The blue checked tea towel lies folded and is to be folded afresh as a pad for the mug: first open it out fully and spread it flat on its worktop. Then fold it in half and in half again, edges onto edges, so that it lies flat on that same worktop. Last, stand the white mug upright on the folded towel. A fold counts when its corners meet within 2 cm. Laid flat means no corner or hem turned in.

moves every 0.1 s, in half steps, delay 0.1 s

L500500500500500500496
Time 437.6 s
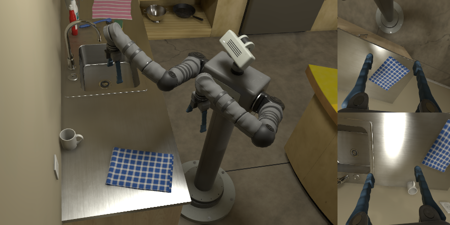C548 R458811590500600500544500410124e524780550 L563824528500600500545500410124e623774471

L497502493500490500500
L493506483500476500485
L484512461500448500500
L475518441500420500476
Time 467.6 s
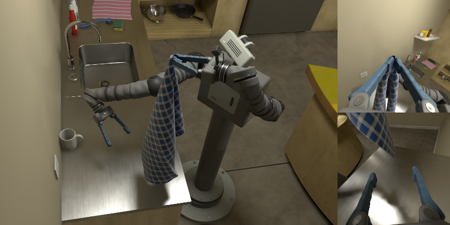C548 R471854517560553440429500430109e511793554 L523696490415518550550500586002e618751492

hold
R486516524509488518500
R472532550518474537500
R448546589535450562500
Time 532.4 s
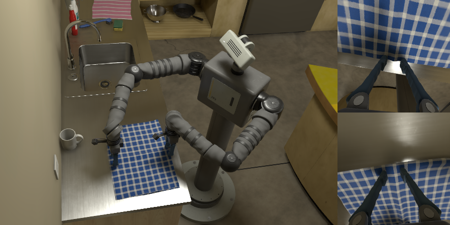C548 R464888508500600500475500597041e483806587 L536888527500600500474500597041e602833476

L488504496
L488504496
L490504496
hold
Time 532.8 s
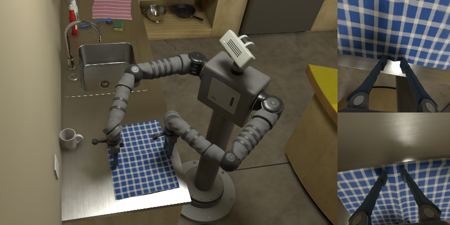C548 R464888508500600500475500597041e483806587 L534888526500600500475500597041e601832477

hold
L498504500
hold
hold
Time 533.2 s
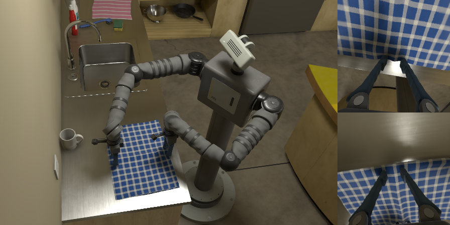C548 R464888508500600500475500597041e483806587 L533888526499600500474500597041e600832477

R498506500 L500506500
R498508500500500500490 L500508500500500500490
R498508500500500500490 L498508500500500500490
R498508500500498500490 L498508500500500500490
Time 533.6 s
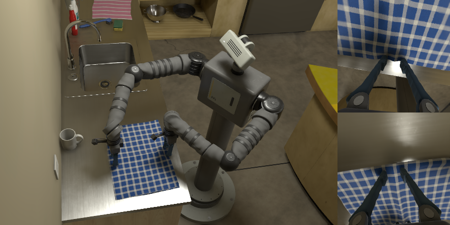C548 R464888508500600500475500597039e483806587 L533888526499600500474500597041e600832477

R498508502500498500490 L498510500500500498490
R498510502500500500490 L500510498500500498490
R498510502500500500490 L500510498500500498490
R496510501502500500490 L500510498500500500490
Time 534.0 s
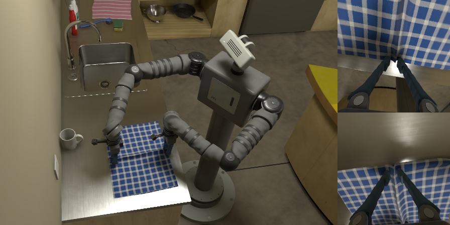C548 R463888508500600499475501597013e483806587 L533888526500600500475500597018e600832477

R496508499502500500494 L500510498500500500491
R496510499502500500494 L500508498500500500494
R498508500
hold
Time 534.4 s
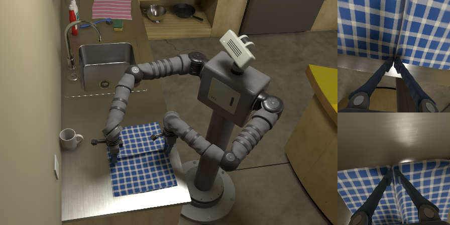C548 R463889508500600500475500597004e483807587 L533889526499600500475500597002e600833477

hold
hold
R498506500
R498504500 L500504500
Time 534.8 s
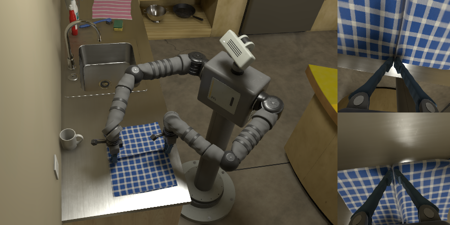C548 R463889508500600500475500597004e483807587 L533889526499600500475500597002e600833477

R498500500 L500500500
R498494502 L500494500
R498480500 L502480498
R496466499 L502466500
